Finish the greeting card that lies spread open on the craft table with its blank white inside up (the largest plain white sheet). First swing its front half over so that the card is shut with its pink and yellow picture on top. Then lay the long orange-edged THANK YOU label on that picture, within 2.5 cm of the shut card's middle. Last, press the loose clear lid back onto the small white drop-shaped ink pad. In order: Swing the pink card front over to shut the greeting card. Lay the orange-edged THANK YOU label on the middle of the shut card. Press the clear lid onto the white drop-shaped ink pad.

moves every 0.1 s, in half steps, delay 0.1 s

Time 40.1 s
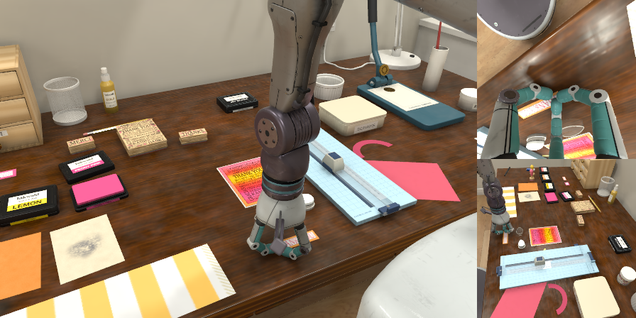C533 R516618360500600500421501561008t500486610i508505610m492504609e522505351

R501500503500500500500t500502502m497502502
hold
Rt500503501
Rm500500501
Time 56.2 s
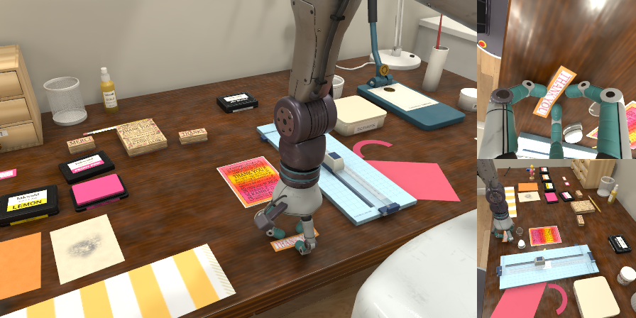C533 R523618366501600499465501594028t500479611i517510610m482510610e529505355

R502488496t500503500i497498499m506497498
R500486500t500502501
R502486501t500499503i502501504m498501504
R502490501i501501503m498501503
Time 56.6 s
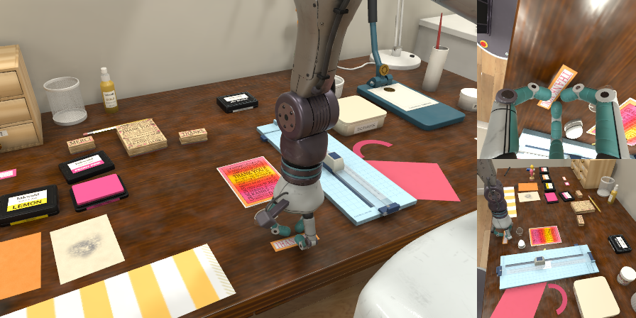C533 R523616365501600499465501594013t500486608i511506607m489506607e529503354

Ri503502503m497502503
Rt500500501i501501501
Rt500499501i502501501m498501501
R493500496504500502500t500495501i505503501m495503501
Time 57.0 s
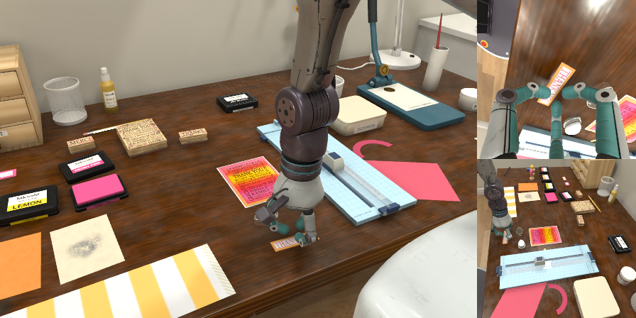C533 R523615366501600499465501594018t500484611i514508611m486508611e529502354

R481502490507500504500t500497500i503501500m498501500
R469502486511500508500t500490501i508505500m492505500
R466502484511502508500
R475504487510502507500t500494500
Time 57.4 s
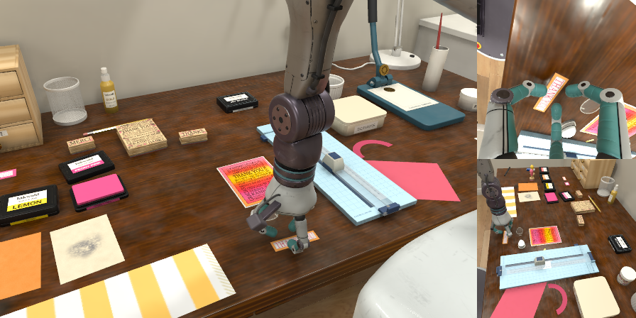C533 R519615364497600504465495594032t500477612i519511611m481511611e527502352

R489506492
R499506497t500500499
hold
hold
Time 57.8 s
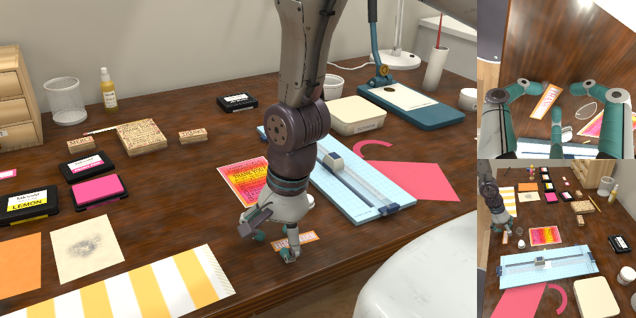C533 R516616363495600507466491594040t500473611i523513611m477513611e524502351

hold
R503504499
R502506501
R502506501
R501504503
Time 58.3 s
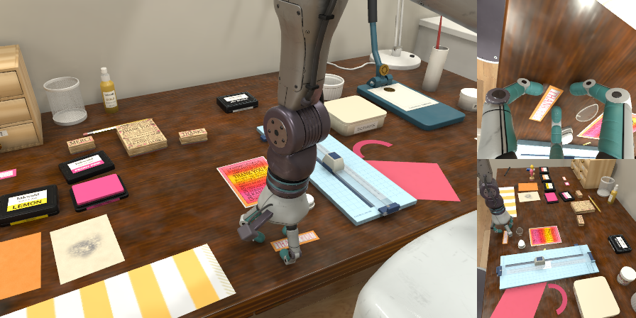C533 R516617363495600507466491594040t500473611i523513611m477513611e524503351

R499502506
R497502510
R498500512
R498500512
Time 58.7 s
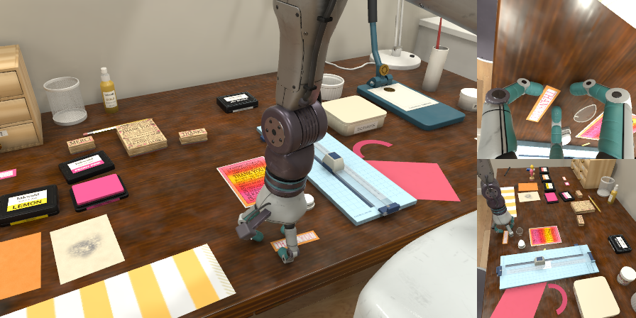C533 R515618364495600507466492594040t500474611i523513611m477513611e524504351

R500500509
R499502506
R499502506t500502501
hold
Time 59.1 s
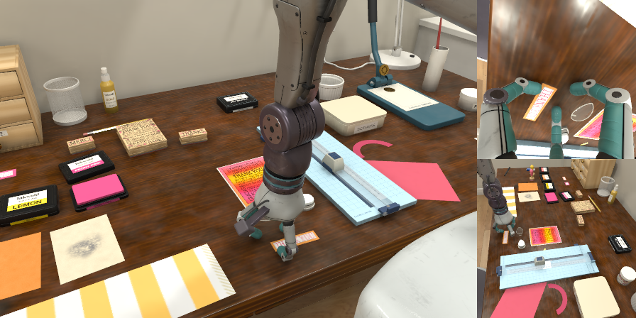C533 R515617365495600507466492594041t500471611i523513611m477513611e524504351

hold
Rt500504500
hold
Rt500505499
R500502504
Rt500506499
R501500507
R501498507t500507499
R500496504
R500496504t500508498
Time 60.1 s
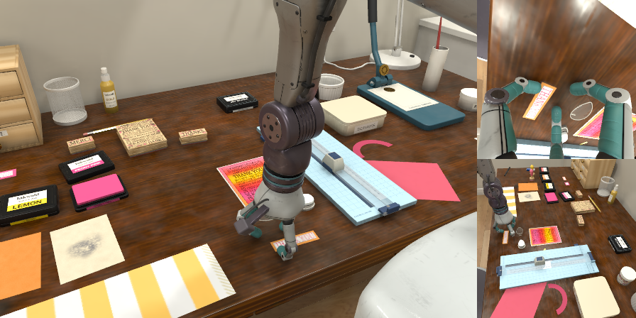C533 R515617365496600507466492594042t500471613i523513611m477513611e524504351

R500494504t500508497
R502494505t500508496
R502492505
Rt500509495
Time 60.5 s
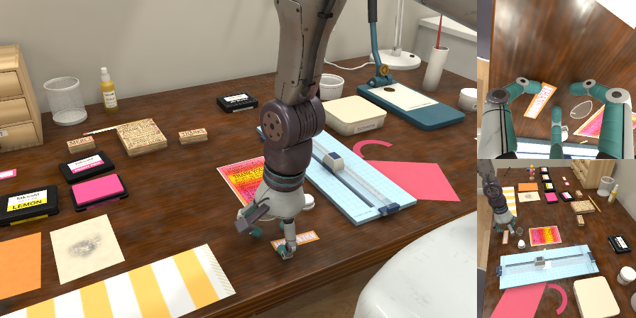C533 R515616365495600507466492594041t500472613i523513611m477513611e524503351

hold
hold
hold
R499496506t500509495
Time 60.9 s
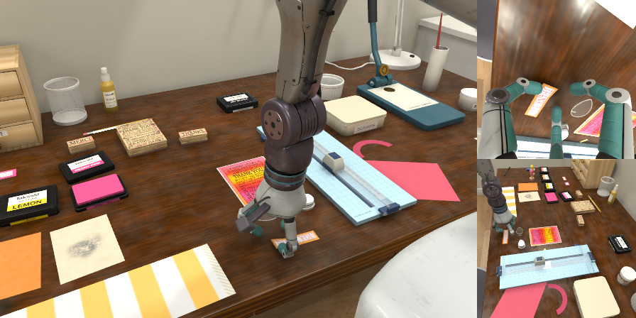C533 R515616365495600507466492594041t500472612i523513611m477513611e524503351

hold
R499496506
Rt500502499
Rt500495503
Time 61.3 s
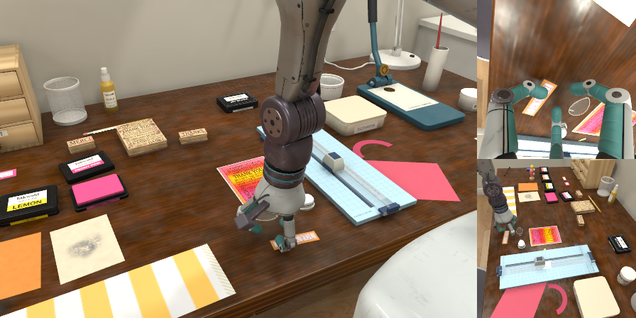C533 R515615366495600507466491594035t500480608i523513611m477513611e524502351

Rt500493503
Rt500495502
R506500494500502500500
R508502486499510502500
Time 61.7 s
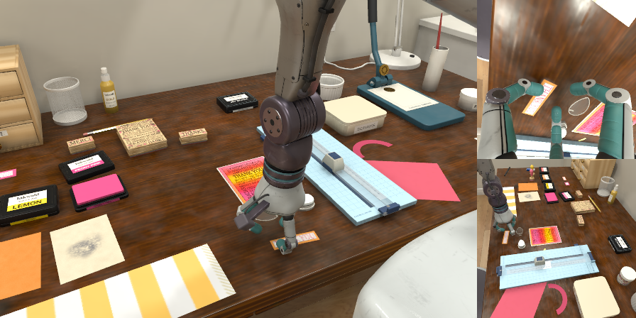C533 R515615366495600507466491594040t500474611i523513611m477513611e524502351

R509506484499512502500
R505510491
R504512497
R502508501
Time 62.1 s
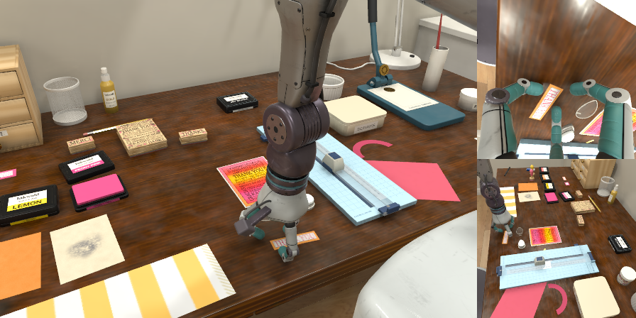C533 R516617363495600507472492596040t500474611i523513611m477513611e524503351

R502504505
R500502509
R498500512
R498500512t500500501
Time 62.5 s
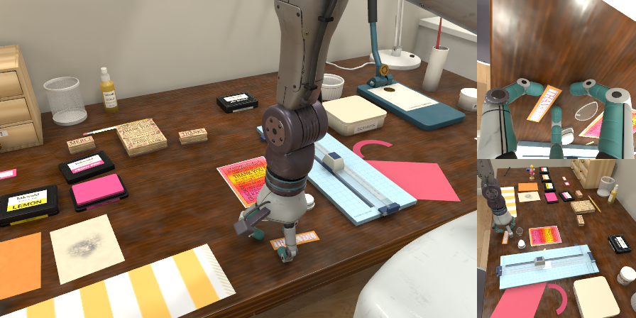C533 R516618365495600507472492596040t500473610i523513611m477513611e524504351

R499500511
R500500509t500500501
hold
hold
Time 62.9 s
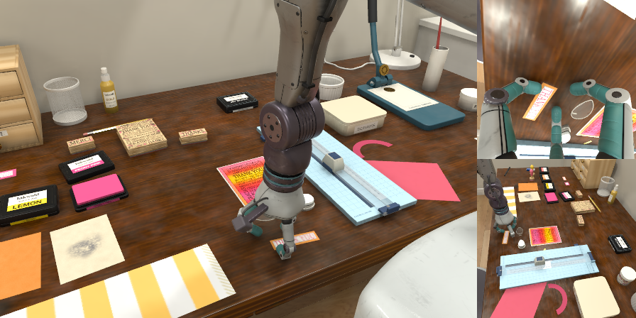C533 R515617366496600507472492596042t500471612i523513611m477513611e524504352

Rt500503500
Rt500504500
hold
Rt500505499
R501502507
Rt500505499
Rt500506499
R501502507
Rt500507498
hold
Rt500508498
hold
R500502504t500509498
R500500504t500509497
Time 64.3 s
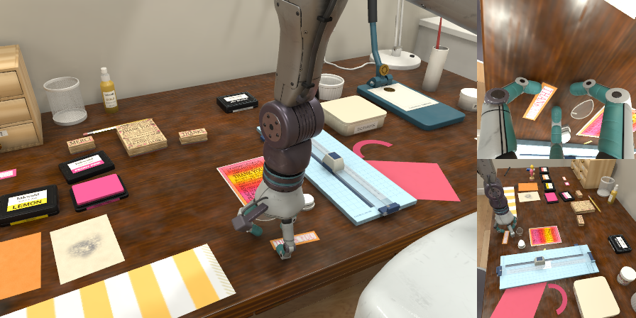C533 R515617366496600507472492596041t500471612i523513611m477513611e524504352

hold
hold
R501500507t500509497
Rt500509496
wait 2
R502502505501510503500t500505497i498499499m502499499
R504504505501520503500t500506497i494496497m506496497
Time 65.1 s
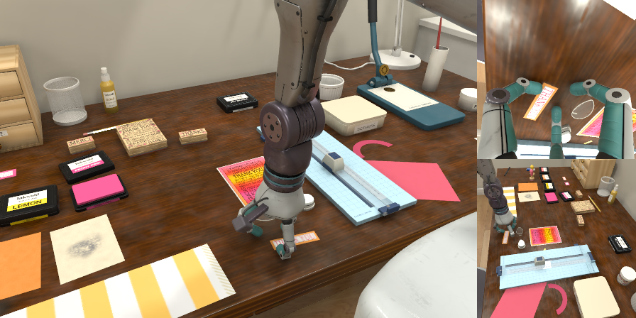C533 R515617366496600507472492596041t500472612i523513611m477513611e524504352

R505504503499528502500t500511495i488493493m512493493
R506502501499530502500t500512495i488493493m512493493
R506502501499530502500t500515493i488493492m512493492
R504500502501528503500t500514493i492495496m508495496
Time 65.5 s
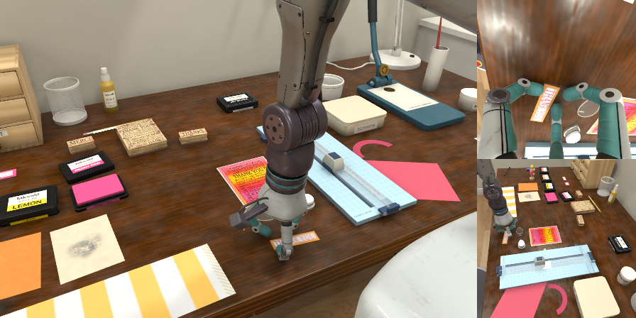C533 R516618365496600507488493599024t500475610i513507605m487508605e525505352

R502500505501520503500t500516492i493496498m507496498
Rt500502501i510505508m491505508
R499498511i511506508m490506508
R499498511t500502501
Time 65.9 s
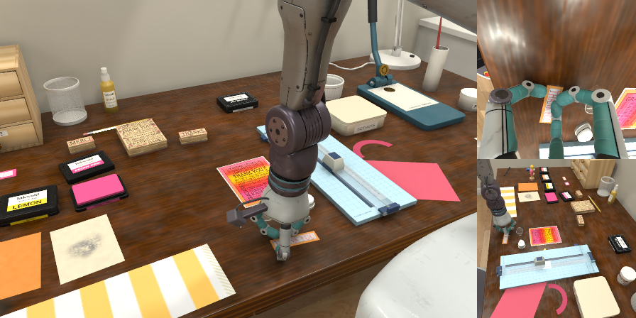C533 R517618364496600507501493600013t500478610i508504605m492504605e525504352

R499498506i505503503m495503503
R499498506t500505499
R499496506t500506499
Rt500507498
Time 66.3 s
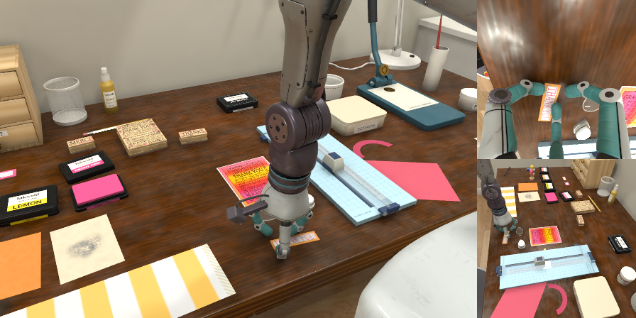C533 R517617365496600507501493600029t500476613i517510611m483510611e525504352

R500496504t500508497
R500496504t500509496
hold
R499496506t500510495
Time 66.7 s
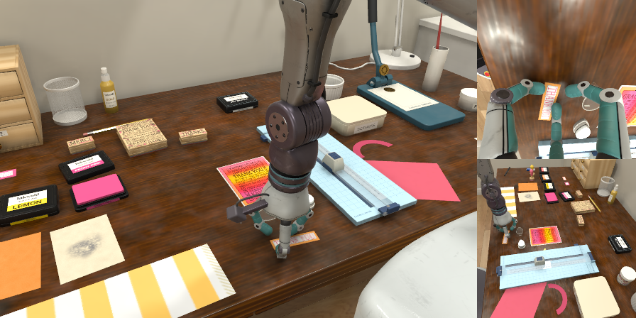C533 R517617365496600507501493600029t500476614i517510611m483510611e525503352

Rt500510494
Rt500511494
Rt500511493
R499498506500500500500t500511493
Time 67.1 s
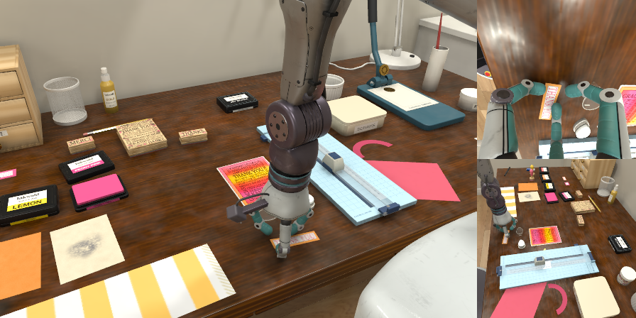C533 R517616365496600507501493600029t500477613i517510611m483510611e525503352

R498498508496500498500t500511493
R498498508493500496500t500511493
R499498511491500495500t500511493
R499498511491500495500
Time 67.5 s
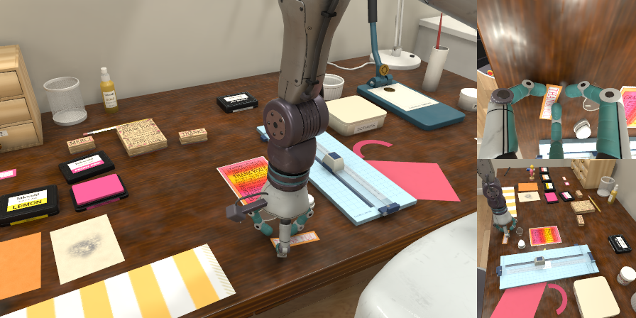C533 R517616364498600504501496600028t500478612i517510611m483510611e525503352

R497498510491502495500t500512492
R497498510491502495500
R498500508491500495500t500509494
R502500501489500494500t500495503
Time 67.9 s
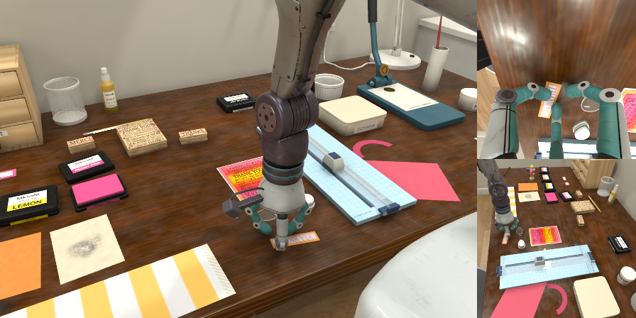C533 R517616365501600498501502600022t500488606i517510611m483510611e525504352

R501500498491500495500t500492506
R501498498493500496500t500492505
hold
hold
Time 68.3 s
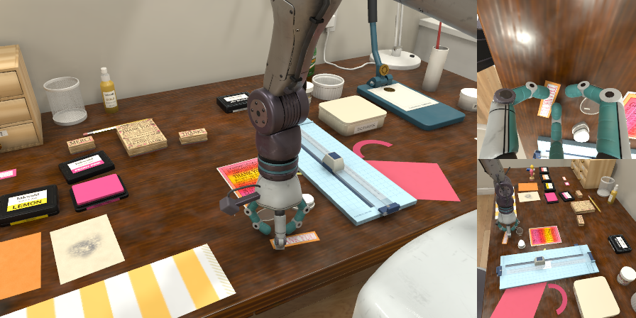C533 R517616366505600492501508600026t500482610i517510611m483510611e525506353

R503500499
hold
Rt500498500i502501500m498501500
R502498496504492505500
R500496496511482508500t500496500i503502500m496502500
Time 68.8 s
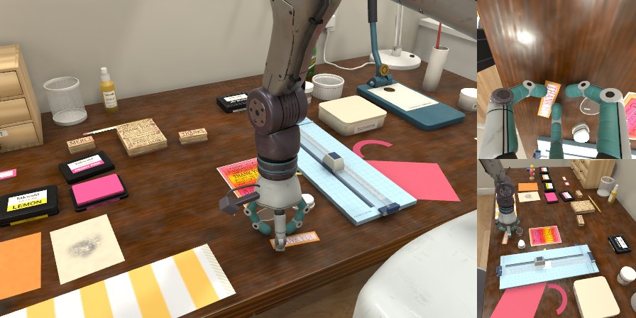C533 R517616366506599492501508600029t500479611i518511611m482510611e525506353

R498494495514476512500
R499496493515476510500t500496500i504502500m496502500
R499496493515476510500
R498496495515478510500
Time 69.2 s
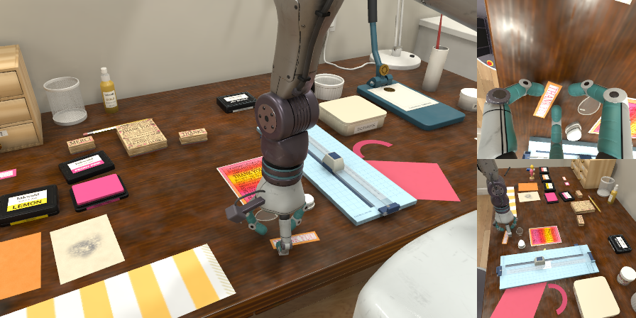C533 R516616365499600501485498599037t500475611i522513611m478513611e525503352

R500500496511484506500
R501506498
R503510499
R502510501
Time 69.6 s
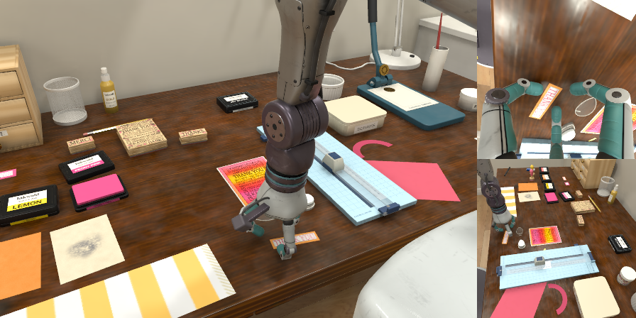C533 R516616364495600507476492597040t500473611i523513611m477513611e524503351

R502506501
R502504501
R502502505
R501500512
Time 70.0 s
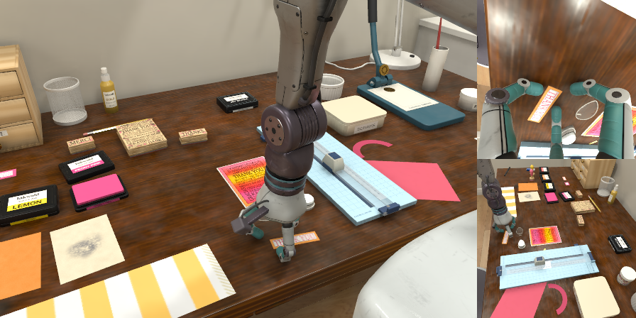C533 R515618364495600507476492597040t500474611i523513611m477513611e524504351

R500500513
R499500511
R501500507t500500501
R501500507
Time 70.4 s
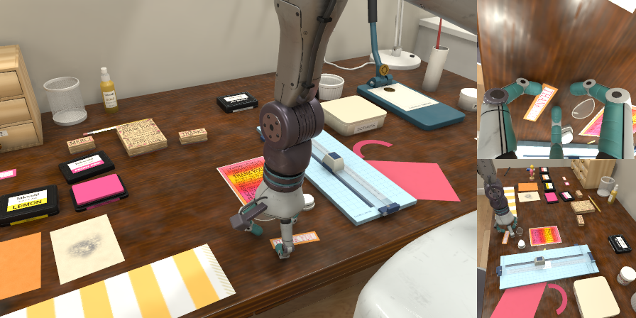C533 R515617366496600507476492597041t500472611i523513611m477513611e524505352

hold
Rt500503500
R501500503
Rt500504500
Rt500505499
Rt500505499
Rt500505499
hold
R500498504t500506498
R500496504
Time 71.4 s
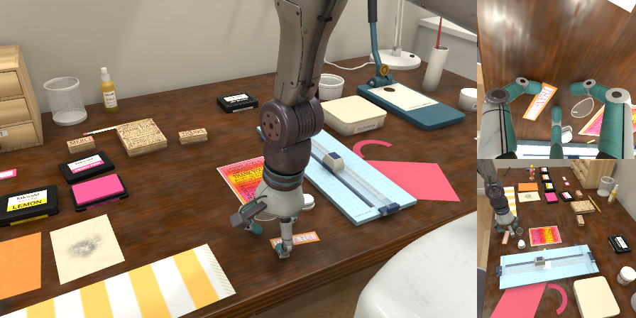C533 R515617367496600507476492597041t500472612i523513611m477513611e525504352

R500494504
R501494503t500507497
R503494504
R503494504
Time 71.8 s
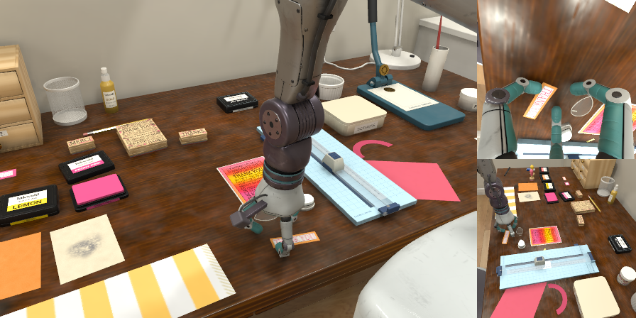C533 R515617367496600507476492597041t500472612i523513611m477513611e525504352

Rt500507497
Rt500507497
R500498504t500507496
hold
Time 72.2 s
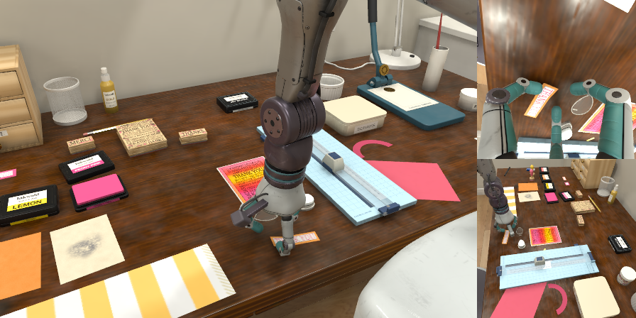C533 R515616366496600507476492597041t500472612i523513611m477513611e525503352

hold
hold
R500496504t500507497
R500494504
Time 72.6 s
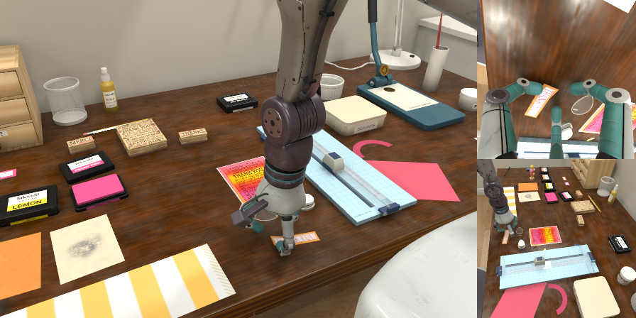C533 R515616366496600507476492597040t500473611i523513611m477513611e525503352

R500494504
R500494504
R500494504
hold
